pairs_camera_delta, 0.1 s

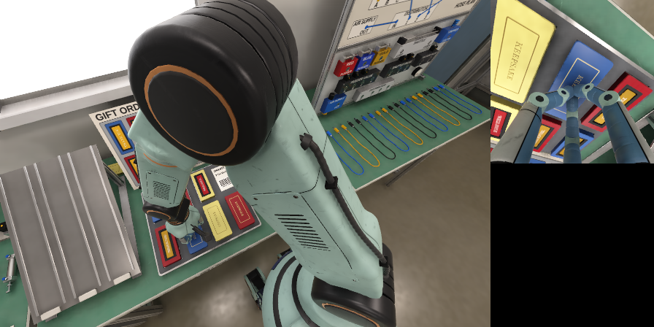R -176 217 643, 0 55 83, -89 37 -25, 0, tips 0 -5 147, 8 5 147, -9 5 147. Base. Head -28 56. Camera 1516, 0 -56 -83

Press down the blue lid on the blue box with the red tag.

position x=+0 y=+7 z=+10 rotation rx=+0.0 ry=+0.2 rz=-0.1 grip=-1 thumb thumb_x=+0 thumb_y=+3 thumb_z=-1 index index_x=-6 index_y=-3 index_z=-2 middle middle_x=+6 middle_y=-4 middle_z=-2
